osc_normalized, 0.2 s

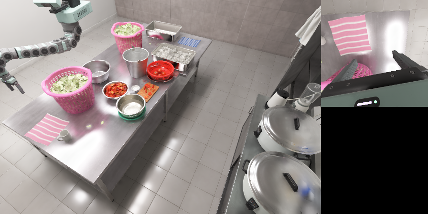R 750 -240 1164, 0 0 -100, 0 -100 0, 110. Base. Camera 1461 1348 2255, -63 -21 -74, -32 95 0

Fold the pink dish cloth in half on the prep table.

[0.000, 0.000, 0.000, 0.000, 0.000, 0.000, -1.00, 0.358, 0.100, 0.056]
